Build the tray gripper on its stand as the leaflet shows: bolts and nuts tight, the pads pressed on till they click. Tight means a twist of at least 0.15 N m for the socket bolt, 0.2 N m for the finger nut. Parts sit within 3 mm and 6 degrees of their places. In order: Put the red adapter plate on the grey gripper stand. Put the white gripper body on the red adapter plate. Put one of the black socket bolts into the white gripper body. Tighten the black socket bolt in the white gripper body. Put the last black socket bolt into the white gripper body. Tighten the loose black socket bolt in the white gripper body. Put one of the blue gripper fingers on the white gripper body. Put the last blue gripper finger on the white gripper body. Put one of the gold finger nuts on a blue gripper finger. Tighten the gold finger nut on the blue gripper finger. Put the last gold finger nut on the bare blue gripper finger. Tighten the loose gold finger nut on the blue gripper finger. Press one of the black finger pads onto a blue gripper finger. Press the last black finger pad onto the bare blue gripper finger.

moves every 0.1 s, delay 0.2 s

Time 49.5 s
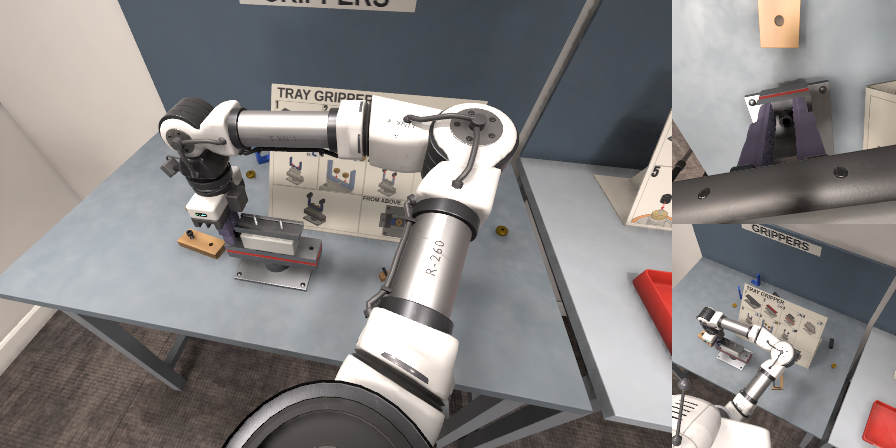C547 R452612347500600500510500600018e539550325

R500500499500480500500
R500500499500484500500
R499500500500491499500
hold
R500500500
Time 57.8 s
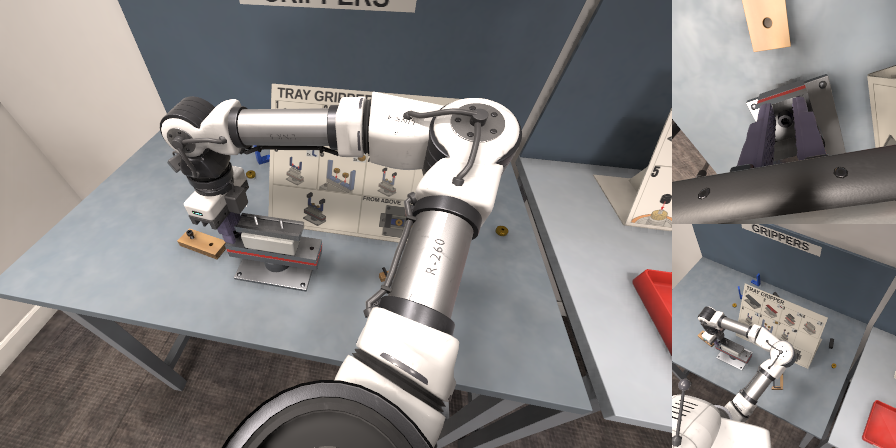C547 R452612347500600500524500597018e539548325

R500501499500480500500
R500501499500480500500
R500501499500479500500
R501501499500481500500
R501501500500488500500
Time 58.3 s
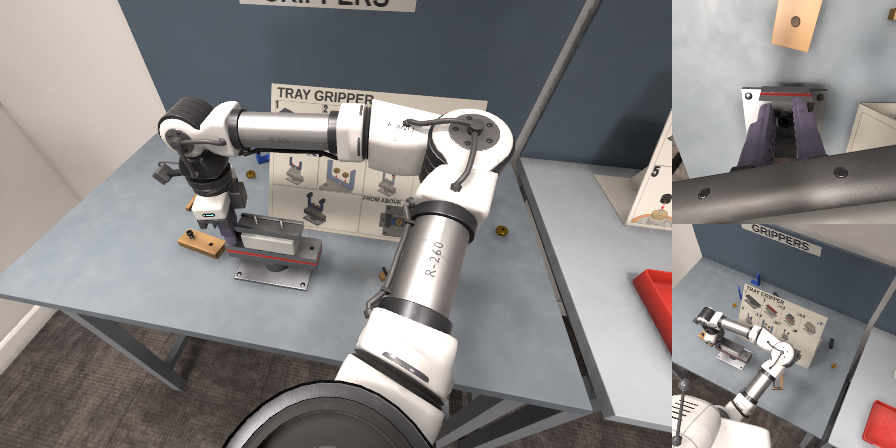C547 R451612346500600500486500599018e539552325

hold
hold
R500501500500501499495
hold
R500501501500500500500
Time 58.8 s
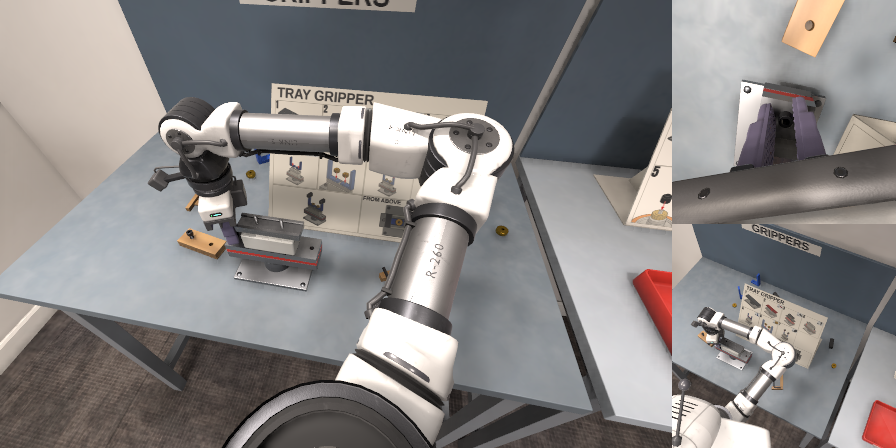C547 R451612346501600500476500597018e539553326

hold
hold
R500501500500501500496
hold
R500501500500500500497
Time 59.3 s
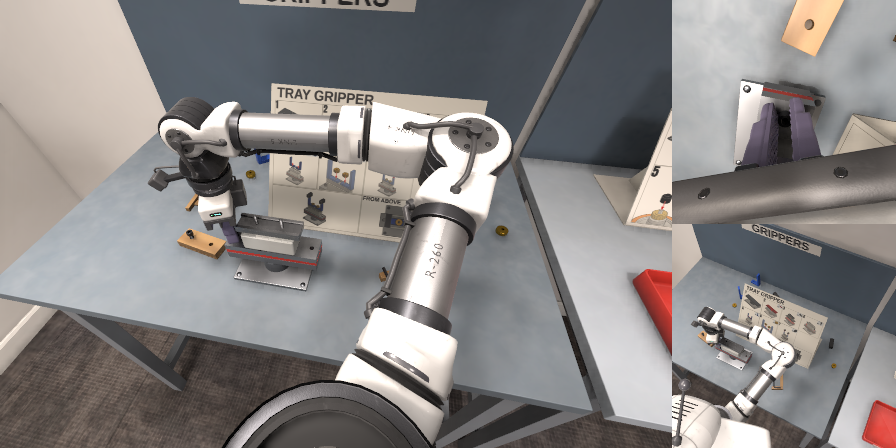C547 R452612346500600500476500597012e539553326

R500501500500501500497
R500501500500509500497
R499501500500516500497
R499501501500520500505
R500501501500520500500
R500501501500520500500
